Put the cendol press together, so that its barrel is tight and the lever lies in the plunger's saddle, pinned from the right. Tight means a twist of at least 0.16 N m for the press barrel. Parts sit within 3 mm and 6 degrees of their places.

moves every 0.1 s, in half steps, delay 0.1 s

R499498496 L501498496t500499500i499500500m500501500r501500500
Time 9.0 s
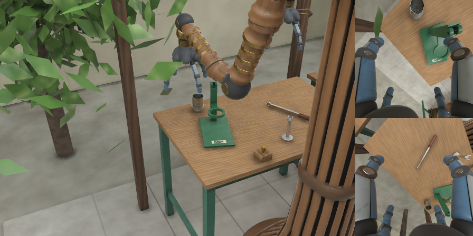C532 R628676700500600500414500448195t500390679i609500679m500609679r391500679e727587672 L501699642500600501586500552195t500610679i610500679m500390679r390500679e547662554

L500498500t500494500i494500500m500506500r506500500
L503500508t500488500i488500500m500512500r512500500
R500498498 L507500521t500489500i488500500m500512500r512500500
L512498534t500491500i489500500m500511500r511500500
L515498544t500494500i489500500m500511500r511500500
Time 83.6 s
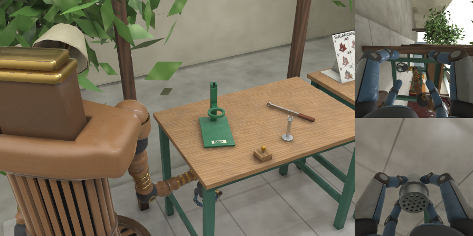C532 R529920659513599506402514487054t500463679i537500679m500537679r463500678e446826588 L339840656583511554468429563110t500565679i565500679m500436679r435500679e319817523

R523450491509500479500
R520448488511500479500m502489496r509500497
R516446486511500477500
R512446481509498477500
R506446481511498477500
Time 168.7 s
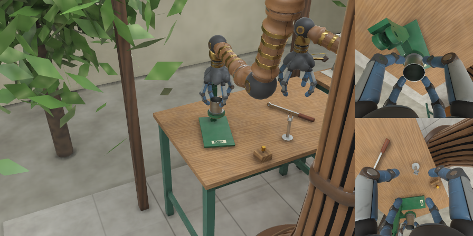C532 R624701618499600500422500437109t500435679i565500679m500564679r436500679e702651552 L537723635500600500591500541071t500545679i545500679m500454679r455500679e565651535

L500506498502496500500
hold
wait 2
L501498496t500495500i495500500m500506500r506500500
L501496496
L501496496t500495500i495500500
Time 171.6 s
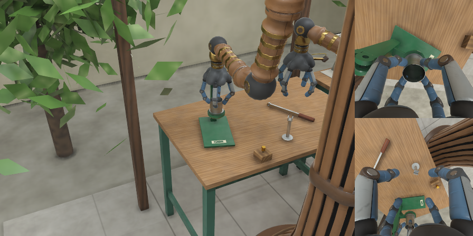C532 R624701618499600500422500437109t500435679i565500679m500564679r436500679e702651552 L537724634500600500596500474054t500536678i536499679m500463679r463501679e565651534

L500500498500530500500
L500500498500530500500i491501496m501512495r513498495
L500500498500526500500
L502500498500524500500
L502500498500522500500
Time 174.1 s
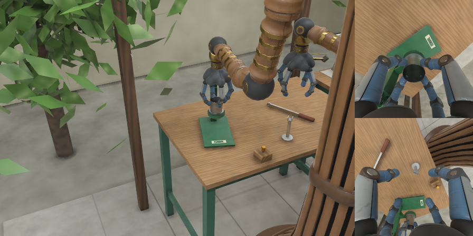C532 R624701618499600500422500437109t500435679i565500679m500564679r436500679e702651552 L537724634501600499522499402054t500536678i537500678m500463679r463501679e563651534

L502500498502520500500
L500500498500522500500
L500500498500522500500
L502500498500520500500
L502500498500520500500
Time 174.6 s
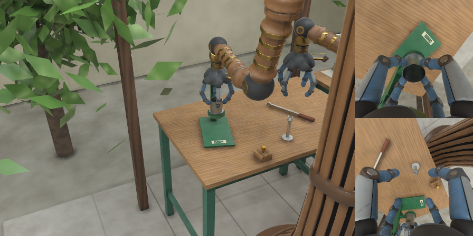C532 R624701618499600500422500437109t500435679i565500679m500564679r436500679e702651552 L537724634500600500502500400054t500536678i537500679m501463679r463500679e563651533

L500500498500520500500
L500498498500520500500
L502500498500520500500
L502500498500520500500
L502500498500520498500
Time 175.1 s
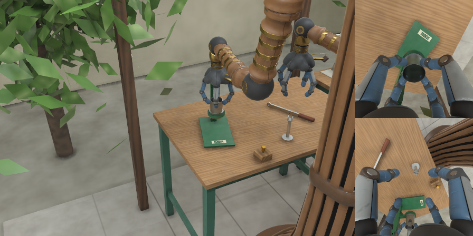C532 R624701618499600500422500437109t500435679i565500679m500564679r436500679e702651552 L537724634500600499482499402054t500536678i537500679m500463679r463501679e563651533

L500500498500520498500
L500500498502520500500
L502500498502520500500
L502498498500522500500
L500500498500518500500
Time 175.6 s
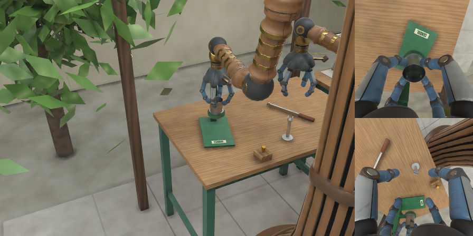C532 R624701618499600500422500437109t500435679i565500679m500564679r436500679e702651552 L537724634501600500465500406054t500536678i536499679m500463679r463501679e562651533

L500498498500498500500
hold
hold
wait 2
L502498498500502500500
L502498498500504500500
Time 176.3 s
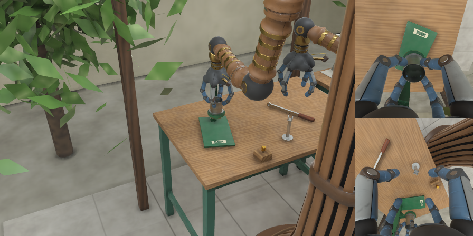C532 R624701618499600500422500437109t500435679i565500679m500564679r436500679e702651552 L537724634500600499462500408054t500536679i537500679m501463679r463500679e562651533

L500500498502504500500
L500498498502506500500
L502498498500506500500
L502498498500506500500
Lt500492497i491501497r513497495
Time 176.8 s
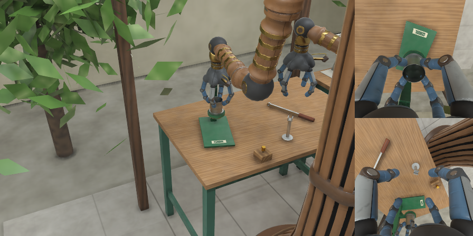C532 R624701618499600500422500437109t500435679i565500679m500564679r436500679e702651552 L537724634500600500458500409054t500537679i536499679m499463679r463501679e562651533

hold
L500498498500504500500
hold
hold
L502498498500502500500
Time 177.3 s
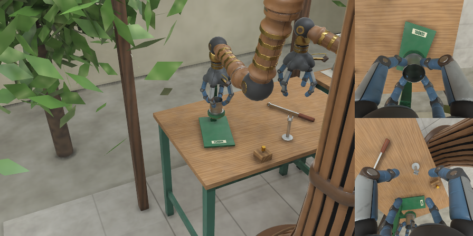C532 R624701618499600500422500437109t500435679i565500679m500564679r436500679e702651552 L537724634500600499456500410054t500536679i536499679m499463679r463501679e562651533

L502498498500504500500
Li491502497m503512496r513496495
hold
hold
L500498498500504500500
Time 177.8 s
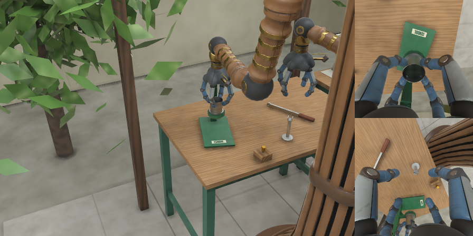C532 R624701618499600500422500437109t500435679i565500679m500564679r436500679e702651552 L537724634500600499455499411054t500536679i536499679m500463679r463501679e562651533

hold
L502498498500504500500
hold
L500498498502504500500
hold
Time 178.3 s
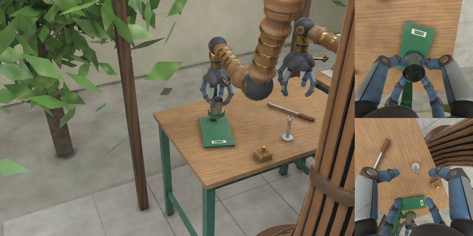C532 R624701618499600500422500437109t500435679i565500679m500564679r436500679e702651552 L537724634500600499453499412054t500536679i537500679m500463679r463501679e562651533

hold
L502500498500504500500
hold
hold
L502498498500504500500
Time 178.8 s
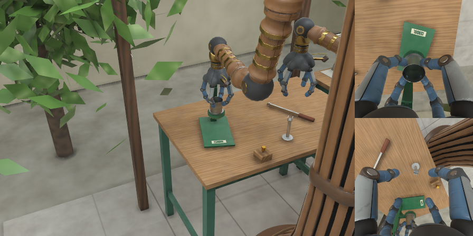C532 R624701618499600500422500437109t500435679i565500679m500564679r436500679e702651552 L537724634500600500452500412054t500536679i537500679m500463679r463501679e562651533

L500498498500500500500
hold
hold
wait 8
L502498498500504500500
hold
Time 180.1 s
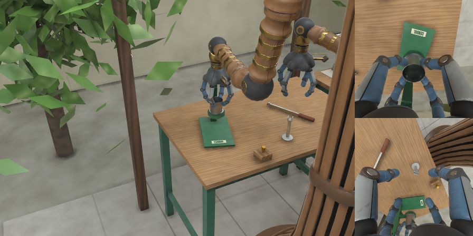C532 R624701618499600500422500437109t500435679i565500679m500564679r436500679e702651552 L537724634500600500452500412054t500536679i537500679m500463679r463500679e562651533

L500500498500504500500
L500500498500506500500
hold
L502498498502504500500
hold
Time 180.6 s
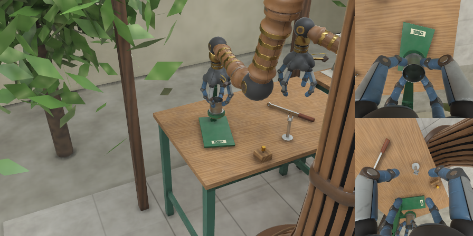C532 R624701618499600500422500437109t500435679i565500679m500564679r436500679e702651552 L537724634501600500449500414054t500536679i537500679m500463679r463501679e562651533

hold
hold
L500498498500504500500
Li490502496r512496495
hold
hold
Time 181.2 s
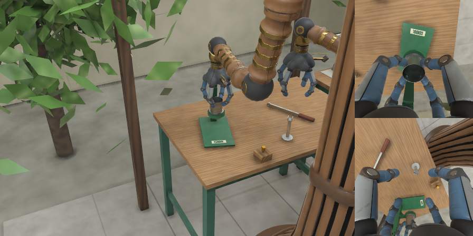C532 R624701618499600500422500437109t500435679i565500679m500564679r436500679e702651552 L537724634501600500448500414054t500536678i537500679m500463679r463500679e562651533

hold
L502500498500504500500
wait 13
R500500498500502500500t500505500i495500500m500495500r504500500 Lt500496498i494501498m502508497r507497497
R501502496500506500500t500510500i490500500m500490500r510500500 Lt500499500i499500500m500501500r501500500
R501506496500510500500t500512500i488500500m500488500r512500500 Lt500501500i501500500m500499500r499500500
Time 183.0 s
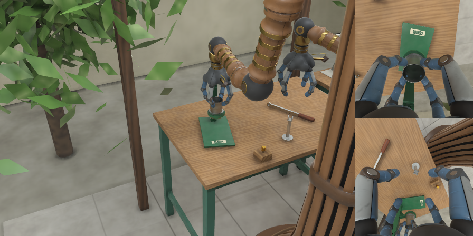C532 R624701618499600500422500438108t500436679i564500679m500564679r436500679e702651552 L537724634501600500447500415054t500536679i536499679m500463679r463501679e562651533

R501508496500512500500t500512500i487500500m500488500r512500500 L500498498t500501500i502500500m500498500r499500500
R501510496500516500500t500512500i487500500m500488500r512500500 Lt500502500i502500500m501498500r498499500
R501512496500520500500t500512500i487500500m500488500r512500500 Lt500502500i503500500m501497500r498499500
R499514496500520500500t500501500i498500500m500498500r501500500 L500492498t500508500i507500500m500493500r493499500
R498512498502520500500t500504499i493500498m500493498r506500499 L500482498t500510500i511500500m500490500r490500500
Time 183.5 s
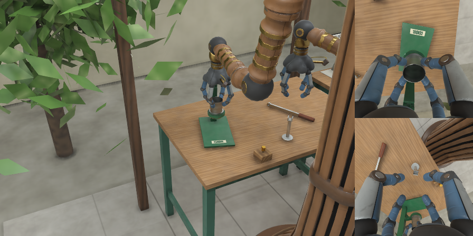C532 R624704618500600500414500449071t500455679i546500679m500546679r454500679e702651551 L537724634501600500447500415060t500539679i539499679m500460679r460501679e562651533

R500512498502520500500t500503500i497500500m500497500r502500500 L500466498
R501512496500520500500i495500500m500495500r505500500 L500454498
R499512494500520500500t500499500i500501500m500501500r500500501 L498444498500502500500
R499512496500520500500t500503498i494500498m500495498r506500498 L497440496500504500500t500501500
R499512496500518500500t500501500i499500500m500499500r502500500 L487444492502508500500
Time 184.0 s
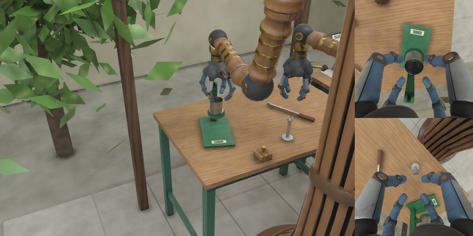C532 R623708617500600500406500467062t500459679i540500679m500541679r458500679e701651549 L537714634500600500446500416079t500549679i550499679m500450679r450500679e562651533

R499512496500518500500 L477452487504516499500
R501514496500520500500i502500501 L468458482506524497500
R501514496500520500500 L460462479506530497500
R499512494502520500500 L456464478506532497500
R499512496502520500500 L458466479506530497500
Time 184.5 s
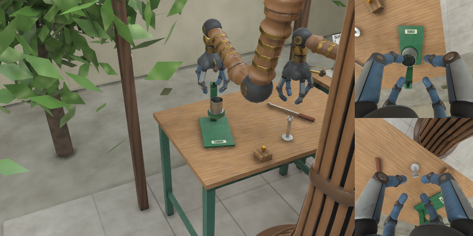C532 R623712617500600500401500486060t500460679i539500679m500540679r460500679e700651548 L529701631502600505432505427080t500550679i550499679m500450679r450500679e561652530

R501512496500520500500 L456466478508530497500
R502514496500518500500 L454468478508532497500
R501516496500518500500 L450476480508532497500
R500516498500518502500 L446482483508530497500
R500516498500518502500 L439486484508530497500
